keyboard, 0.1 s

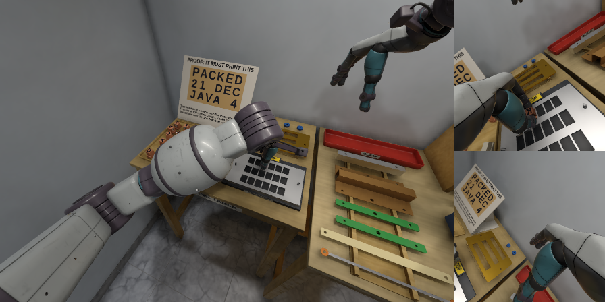R 343 234 459, 0 100 0, -5 0 100, 119, tips 21 -14 152, 30 130 154, 6 130 155. L 131 448 391, 1 100 1, -37 2 -93, 7, tips 22 -39 153, 24 -77 155, 9 -55 79. Base. Head -3 46. Camera 491, 0 72 70, 100 0 0

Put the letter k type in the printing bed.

L> index -1 -2 0
